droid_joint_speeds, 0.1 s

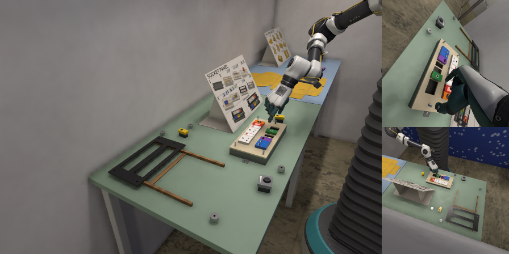R joints -38 57 119 17 -52 31, 287 -436 101, -15 -24 -96, 99 4 -16, 41, tips 15 8 124, 15 86 125, 7 43 74, -10 40 66, -21 39 60. Torso joints 454. Base. Camera 1183 75 599, -55 -68 -48, -76 65 -4

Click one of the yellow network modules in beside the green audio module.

[-0.16, -0.04, 0.08, -0.41, -0.42, 0.71, 0.57, 0.000, 0.000, 0.000, 0.000, 0.000, 0.000, 0.000, 0.000, 0.000, 0.000, 0.000, 0.000, 0.000, 0.000, 0.000, 0.000, 0.000, 0.000, 0.00]
